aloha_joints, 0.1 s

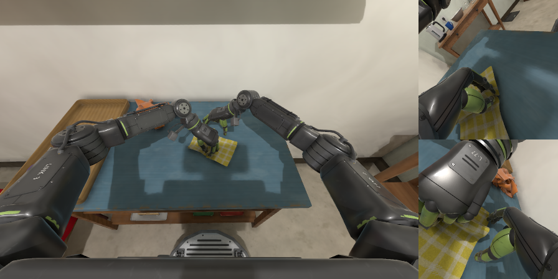R joints 62 19 -66 63 83 -58 -38, 583 -29 791, 1 3 -100, 34 94 3, 79, tips 15 2 126, 23 96 126, 7 96 125, -10 40 66, -22 39 59. L joints 69 21 -85 72 109 -64 -71, 469 4 778, -1 -4 -100, 35 94 -4, 0, tips 16 -40 123, 24 -54 125, 7 -53 125, -10 -43 56, -22 -42 51. Torso joints 369. Base. Head 0 51. Camera 99 0 1331, 62 0 -78, 0 -100 0
[1.204, 0.375, -1.482, 1.258, 1.908, -1.116, -1.238, 0.00, 0.016, -0.040, 0.123, 0.024, -0.054, 0.125, 0.007, -0.053, 0.125, -0.010, -0.043, 0.056, -0.022, -0.042, 0.051, 1.090, 0.334, -1.145, 1.100, 1.455, -1.010, -0.671, 0.83, 0.015, 0.002, 0.126, 0.023, 0.096, 0.126, 0.007, 0.096, 0.125, -0.010, 0.040, 0.066, -0.022, 0.039, 0.059, 0.369, 0.000, 0.000, 0.000, 0.002, 0.899]

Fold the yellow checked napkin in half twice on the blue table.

[1.201, 0.373, -1.483, 1.255, 1.907, -1.115, -1.241, 0.00, 0.017, -0.056, 0.117, 0.022, -0.044, 0.121, 0.006, -0.045, 0.121, -0.011, -0.044, 0.056, -0.021, -0.042, 0.051, 1.049, 0.381, -1.127, 1.174, 1.477, -0.955, -0.679, 0.70, 0.015, 0.007, 0.125, 0.023, 0.086, 0.126, 0.007, 0.086, 0.125, -0.010, 0.040, 0.067, -0.021, 0.040, 0.059, 0.369, 0.000, 0.000, 0.000, 0.002, 0.897]
